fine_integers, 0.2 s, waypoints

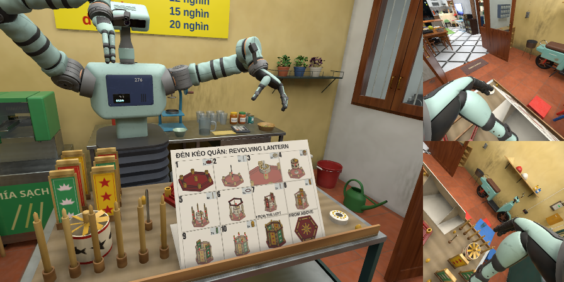R 399 -78 489, 0 0 -100, 100 0 0, 81, tips 13 -10 103, 18 89 104, 3 89 105. L 559 364 378, 48 -43 -77, -40 -88 24, 81, tips 13 10 103, 18 -89 104, 3 -90 105. Base. Camera 1193 -100 510, -87 37 -33, 39 92 3
39877,-7761,48917,-22190,-22213,-33,8060,1260,-1027,10332,1784,8899,10428,338,8948,10526,55906,36361,37766,26163,-4520,8214,8060,1270,1031,10332,1780,-8901,10427,341,-8950,10525,0,0,0

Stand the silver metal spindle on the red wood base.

39877,-7761,48917,-22194,-22208,19,8060,1259,-1023,10334,1784,8896,10429,337,8944,10527,55837,43977,36766,26385,-6282,10287,8060,1268,1030,10332,1784,-8901,10427,341,-8950,10525,-31,1,2
